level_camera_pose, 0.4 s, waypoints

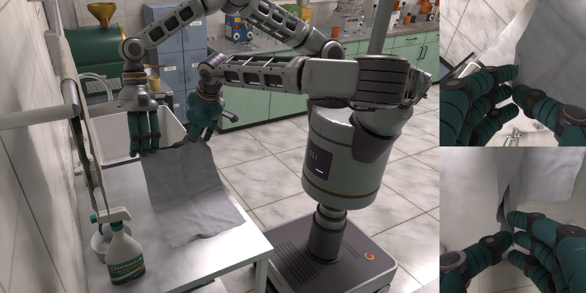R -286 603 981, 4 96 -29, 50 -27 -82, 0, tips 0 -14 231, 37 4 233, 0 13 236, -37 2 233. L -86 589 1070, -20 87 45, -38 35 -85, 0, tips 0 14 231, 37 -4 232, 0 -13 235, -37 -1 233. Camera 1695, 0 52 86, 100 0 0
R428651495504596471550473418000t500500500i500500500m500500500r500500500 L478647517480587545462535415000t500500500i500500500m500500500r500500500

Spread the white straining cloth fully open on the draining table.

R423667508502597478550480416000t500507497m500490496 L472663530479587545462535414000t500493497m500508497
